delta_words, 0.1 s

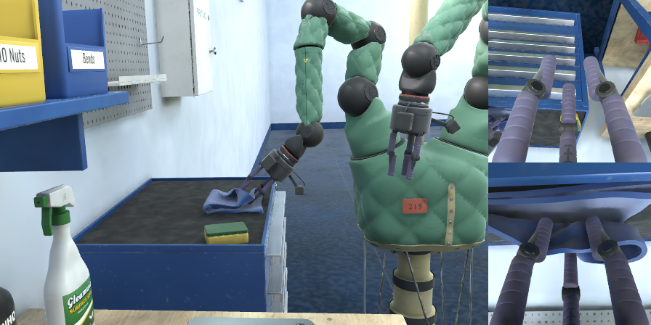R 1 352 1323, -71 70 7, 27 36 -90, 38. L 345 237 1051, -13 99 2, 44 7 -90, 32. Camera 388, -1 19 98, 100 4 0

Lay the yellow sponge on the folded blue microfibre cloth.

R right 15 up 27 near 2 tipright 2 L right 0
